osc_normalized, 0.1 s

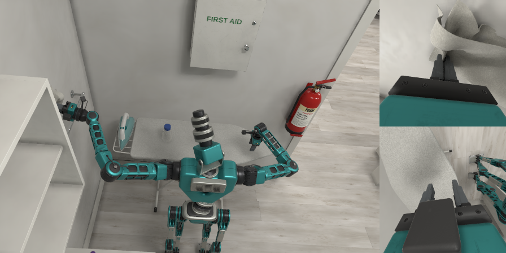R 424 -341 1026, 9 0 -100, -100 0 -9, 47. L 205 812 1508, 8 96 26, 12 25 -96, 7. Camera -799 196 2576, 66 -5 -75, 2 -100 9

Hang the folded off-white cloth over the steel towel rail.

[0.000, 0.000, 0.000, 0.000, 0.000, 0.000, 0.01, -0.002, -0.001, -0.068, -0.072, -0.001, -0.014, 0.89]
